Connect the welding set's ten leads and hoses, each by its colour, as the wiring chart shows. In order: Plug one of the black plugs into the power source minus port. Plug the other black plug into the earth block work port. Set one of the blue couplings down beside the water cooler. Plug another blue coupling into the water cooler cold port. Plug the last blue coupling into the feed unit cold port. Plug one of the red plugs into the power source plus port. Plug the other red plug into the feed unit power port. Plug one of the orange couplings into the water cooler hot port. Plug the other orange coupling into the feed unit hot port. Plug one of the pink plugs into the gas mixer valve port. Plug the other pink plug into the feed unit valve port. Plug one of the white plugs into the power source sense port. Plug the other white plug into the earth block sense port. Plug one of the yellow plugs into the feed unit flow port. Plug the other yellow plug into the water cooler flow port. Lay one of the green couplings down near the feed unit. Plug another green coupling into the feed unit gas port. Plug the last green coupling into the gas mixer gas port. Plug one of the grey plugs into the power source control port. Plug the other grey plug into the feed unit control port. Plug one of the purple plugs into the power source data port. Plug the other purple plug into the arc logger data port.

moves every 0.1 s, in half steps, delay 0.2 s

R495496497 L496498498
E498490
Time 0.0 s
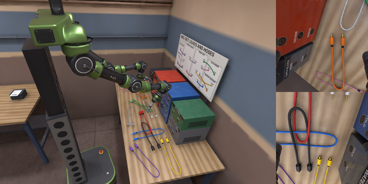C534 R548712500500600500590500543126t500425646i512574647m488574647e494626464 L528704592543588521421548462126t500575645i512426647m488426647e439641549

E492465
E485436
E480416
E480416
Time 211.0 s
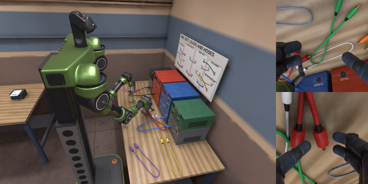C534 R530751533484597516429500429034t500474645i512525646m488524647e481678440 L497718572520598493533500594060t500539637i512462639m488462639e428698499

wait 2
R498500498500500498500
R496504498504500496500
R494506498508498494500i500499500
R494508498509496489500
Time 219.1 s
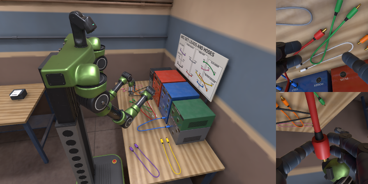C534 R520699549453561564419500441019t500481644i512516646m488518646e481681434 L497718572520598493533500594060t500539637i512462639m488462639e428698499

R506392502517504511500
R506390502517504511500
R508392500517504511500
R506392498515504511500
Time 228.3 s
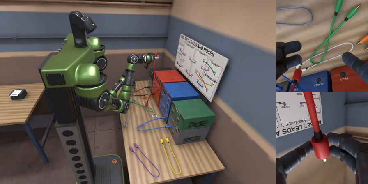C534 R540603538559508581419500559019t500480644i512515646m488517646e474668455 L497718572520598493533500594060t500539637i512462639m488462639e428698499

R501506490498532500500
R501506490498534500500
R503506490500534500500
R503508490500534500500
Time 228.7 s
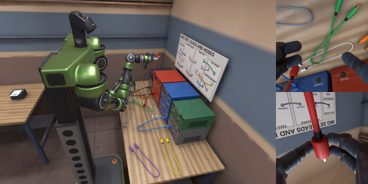C534 R542604537572508569431500572019t500480644i512515646m488517646e471666458 L497718572520598493533500594060t500539637i512462639m488462639e428698499

R503508490500532500500
R503506490500532500500
R503506490500532500500
R503506490500534500500
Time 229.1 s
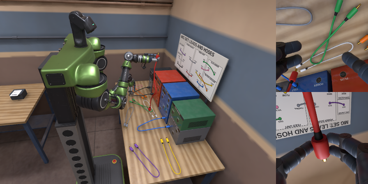C534 R543606535583508555445500584019t500480644i512515646m488517646e470663461 L497718572520598493533500594060t500539637i512462639m488462639e428698499

R503506490500534500500
R503506490500532500500
R504506492500528500500
R502504492500520500500
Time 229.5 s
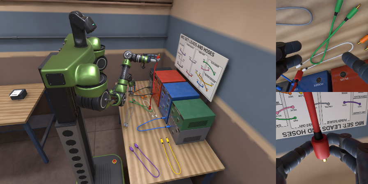C534 R544608534592508538462500592019t500480644i512515646m488517646e469659465 L497718572520598493533500594060t500539637i512462639m488462639e428698499

R500502494500514500500
hold
hold
hold
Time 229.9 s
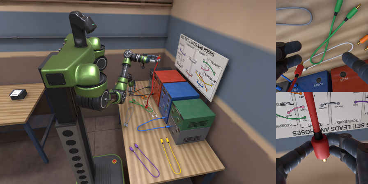C534 R545608533595508529471500596019t500480644i512515646m488517646e469656467 L497718572520598493533500594060t500539637i512462639m488462639e428698499

hold
hold
hold
R498498494
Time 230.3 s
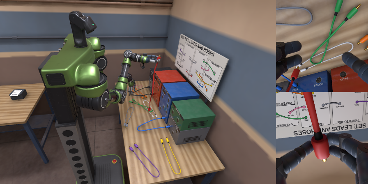C534 R545608533595508529471500596019t500480644i512515646m488517646e469656467 L497718572520598493533500594060t500539637i512462639m488462639e428698499

R498498492 B500501500
R499498490 B500503500
R499498490 B500503500
R499498490 B500504500
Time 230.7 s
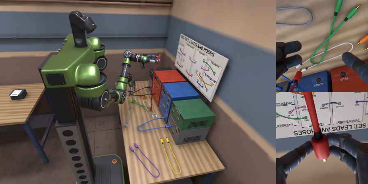C534 R545608533595508529471500596019t500480644i512515646m488517646e469656467 L497718573520598493533500594060t500539637i512462639m488462639e428698500

R499498486 B500504500
R499496484 B500505500
R501496482 B500506500
R501496480 B500507500
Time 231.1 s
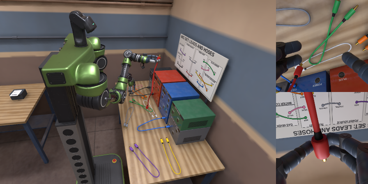C534 R545609533595508529471500596019t500480644i512515646m488517646e469657468 L497718575520598493533500594060t500539637i512462639m488462639e428698501

R501498480 B500507500
R501498478 B500507500
R502498474 B500508500
R502498472 B500509500
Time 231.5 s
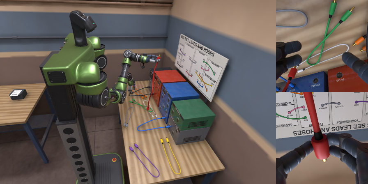C534 R544608534595508529471500596019t500480644i512515646m488517646e468659470 L496718578520598493533500594060t500539637i512462639m488462639e427698504

R502498472 B500510500
R502498472 B500510500
R502498470 B500511500
R502498466 B500511500
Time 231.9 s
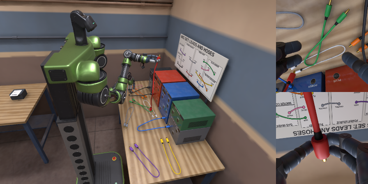C534 R544608534595508529471500596019t500480644i512515646m488517646e468661472 L495718582520598493533500594060t500539637i512462639m488462639e426698509

R504496464 B500512500
R504496464 B500513500
R504498462t500522491 B501513500
R504498462 B501513500
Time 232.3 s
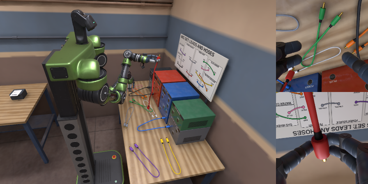C534 R544608534595508529471500596019t500480644i512515646m488517646e468664475 L494718587520598493533500594060t500539637i512462639m488462639e425698514

R506498460 B500514500
R506498458 B500514500
R502498458 B500514500
R504498458 B500515500
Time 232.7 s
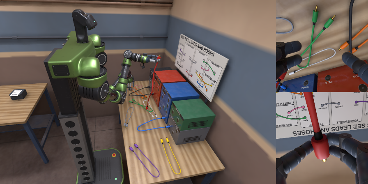C534 R545609534595508529471500596019t500480644i512515646m488517646e467667478 L494718593520598493533500594060t500539637i512462639m488462639e425698520

R505498456 B500516500
R505498456 B500516500
R505498454500502500500 B500516500
R505498452 B500516500
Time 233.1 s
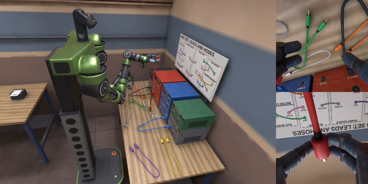C534 R544609534595508529471500596019t500480644i512515646m488517646e467669482 L492718600520598493533500594060t500539637i512462639m488462639e423698526

R505498452 B500516500
R505496452 B500517500
R507496452 B500517500
R507498452 B500517500
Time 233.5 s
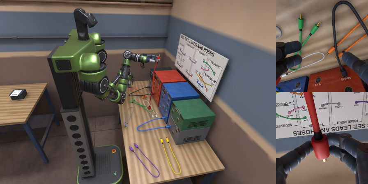C534 R544608534595508529471500596019t500480644i512515645m488517646e467672486 L491718607520598493533500594060t500539637i512462639m488462639e422698534

R505498452 B500517500
R505498450 B500518500
R505498450 B500517500
R505498450 B501517500
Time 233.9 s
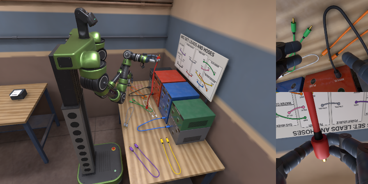C534 R544608534595508529471500596019t500480644i512515645m488517646e466674490 L489718614520598493533500594060t500539637i512462639m488462639e420698541

R507498450 B501517500
R507498450 B500518500
R507498452 B500518500
R503496452 B500517500
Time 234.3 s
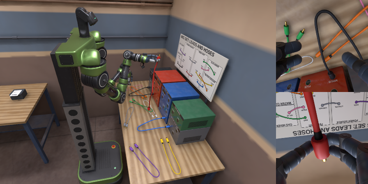C534 R545609534595509528471500596019t500480644i512515645m488517646e466677494 L488718622520598493533500594060t500539637i512462639m488462639e419698549

R505498452 B500517500
R507498448 B500517500
R507498450 B500517500
R507498452 B500516500
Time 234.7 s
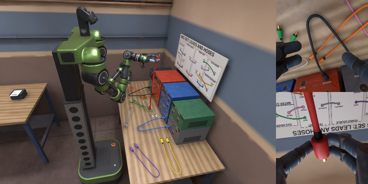C534 R544608535595508529471500596019t500480644i512515645m488517646e466679498 L487718629520598493533500594060t500539637i512462639m488462639e418698556

R505498454 B500516500
R503498454 B500516500
R503498454 B500516500
R503498454 B500515500
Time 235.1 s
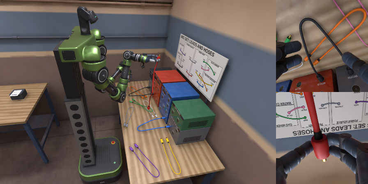C534 R545608535595508529471500596019t500480644i512515645m488517646e466680502 L485718636520598493533500594060t500539637i512462639m488462639e417698563

R505498456 B500515500
R505498456 B500515500
R506498458 B500514500
R504498460 B500514500
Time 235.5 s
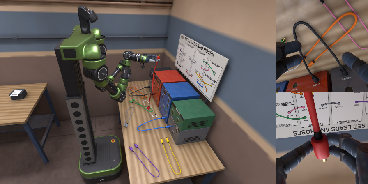C534 R544608534595508528471500596019t500480644i512515645m488517646e466682505 L484718643520598493533500594060t500539637i512462639m488462639e415698570

R504498460 B500513500
R504498462 B500513500
R504498462 B500512501
R504498464 B500512500
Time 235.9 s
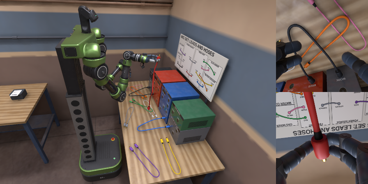C534 R544608534595508529471500596019t500480644i512515645m488517646e466683508 L483718649520598493533500594060t500539637i512462639m488462639e414698576

R504498466 B500511500
R502498468 B500511500
R502498468 B501510500
R502498470 B501510500
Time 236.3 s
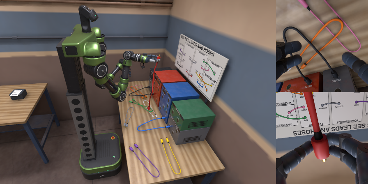C534 R544608534595508529471500596019t500480644i512515645m488516646e466684511 L482718654520598493533500594060t500539637i512462639m488462639e413698580

R502500472 B500509500
R503498474 B500508500
R499498474 B500508500
R501498476 B500507500
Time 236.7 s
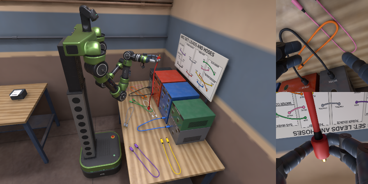C534 R545608534595508528471500596019t500480644i512515645m488516646e466684513 L482718658520598493533500594060t500539637i512462639m488462639e413698584

R501498478 B500506500
R501498480 B500506500
R501498482 B500505500
R499498486 B500504500
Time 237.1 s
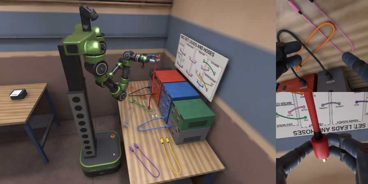C534 R545608534595508528471500596019t500480644i512515645m488516646e466685514 L481718660520598493533500594060t500539637i512462639m488462639e412698587

R499498486 B500503500
R499498486 B500503500
B500502500
R500498492 B500502500
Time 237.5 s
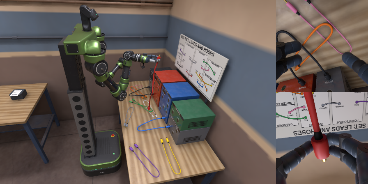C534 R545608534596508528471500596019t500480644i512515645m488516646e466685515 L481718662520598493533500594060t500539637i512462639m488462639e412698589

hold
hold
hold
hold
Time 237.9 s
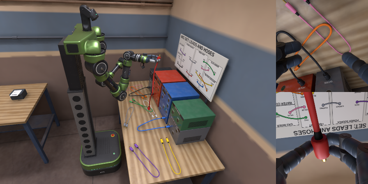C534 R545608534596508528471500596019t500480644i512515645m488516646e466685515 L480718663520598493533500594060t500539637i512462639m488462639e412698589

R498506496e500506500 L498504498e500506500
R498520498e500522500 L498520498e500522500
R498538498e500540498 L498538498e500538500
R498552498e498552498 L498552498e500550500
R498556498e500556498 L500556498e500556500
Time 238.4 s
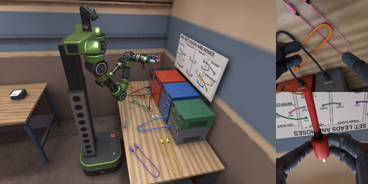C534 R545610533596508528471500596019t500480644i512515645m488516646e466688514 L480720662520598493533500594060t500539637i512462639m488462639e412701589

R498548496e504552504 L500548498e502554502
R498530496 L498532498
L498514498
hold
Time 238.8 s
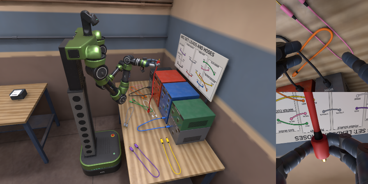C534 R545619533596508528471500596019t500480644i512515645m488516646e466696515 L481729662520598493533500594060t500539637i512462639m488462639e412709589

hold
hold
hold
R498500498
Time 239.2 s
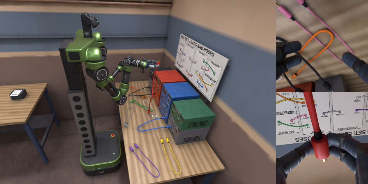C534 R545620533596508528471500596019t500480644i512515645m488516646e466697515 L480730662520598493533500594060t500539637i512462639m488462639e412709589

hold
hold
hold
hold
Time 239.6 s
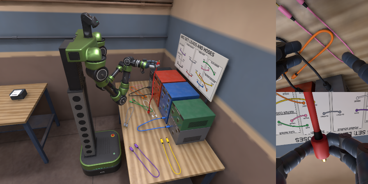C534 R545620533596508528471500596019t500480644i512515645m488516646e466697514 L480730662520598493533500594060t500539637i512462639m488462639e412709589

hold
hold
hold
hold
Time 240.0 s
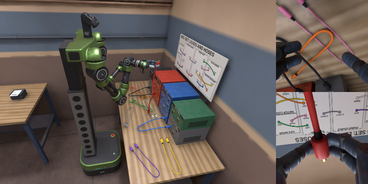C534 R545620533596508528471500596019t500480644i512515645m488516646e466697514 L480730662520598493533500594060t500539637i512462639m488462639e412709589

hold
hold
hold
R494506496490500499500
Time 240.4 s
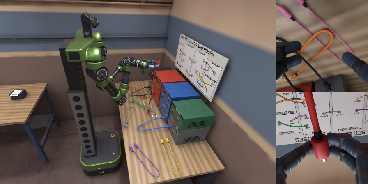C534 R545620533596508528471500596019t500480644i512515645m488516646e466697514 L480730662520598493533500594060t500539637i512462639m488462639e412709589

R492516496478500499500
R486534495470498504500
R480552495465498510500
R474568493463498514500
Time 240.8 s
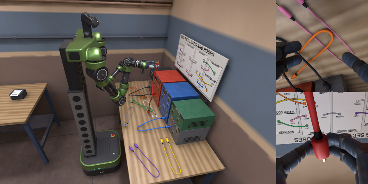C534 R544623533595511528471509595019t500480644i512515645m488516646e464698513 L480730662520598493533500594060t500539637i512462639m488462639e412709589

R468582494463500518500
R464588496465500520500
R464592500467500522500
R464592502469502522500
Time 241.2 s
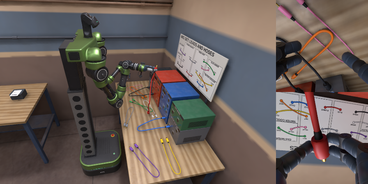C534 R540635533594525525469525592019t500480644i512515645m488516646e456703507 L480730662520598493533500594060t500539637i512462639m488462639e412709589

R464594504471502522500
R464594506473504520500
R464596506475504519500
R467596510475504521500
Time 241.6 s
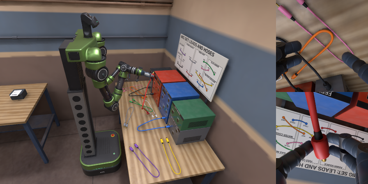C534 R534651534590539519466536587019t500480644i512515645m488516646e448706500 L480730662520598493533500594060t500539637i512462639m488462639e412709589

R471596512477506521500
R477596517479506523500
R481596521481508523500
R487596525485508523500
